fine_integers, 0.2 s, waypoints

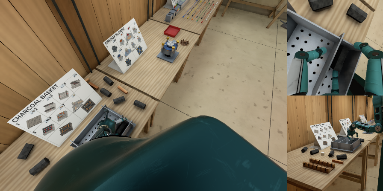R 376 -84 83, 13 -49 -86, -97 -26 0, 93, tips 0 -35 152, 56 32 153, -56 32 153. Base. Camera 80 -46 850, 38 -35 -86, -67 -74 0
37609,-8431,8317,21872,-16842,5880,9340,0,-3536,15226,5607,3237,15296,-5619,3244,15305,0,0,0

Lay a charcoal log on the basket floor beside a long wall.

37689,-8641,8313,21869,-16834,5891,9382,0,-3540,15224,5604,3249,15282,-5714,3241,15122,45,0,0
